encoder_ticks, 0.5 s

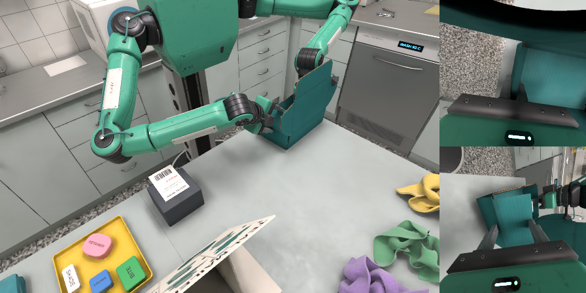R joints 56 34 -66 108 -86 58 -129, 508 26 96, -10 78 -62, -8 62 78, 69. L joints 76 54 -94 123 -111 82 -102, 476 230 22, 9 3 -100, 13 -99 -2, 9. Torso joints 651. Camera 997 -460 625, -64 35 -68, 55 83 -10
2685,2437,1295,3273,1070,2705,585,69,2909,2661,982,3445,787,2977,892,9,651

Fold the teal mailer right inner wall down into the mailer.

2806,2360,1198,3262,950,2851,749,68,2907,2653,976,3441,779,2984,898,4,651
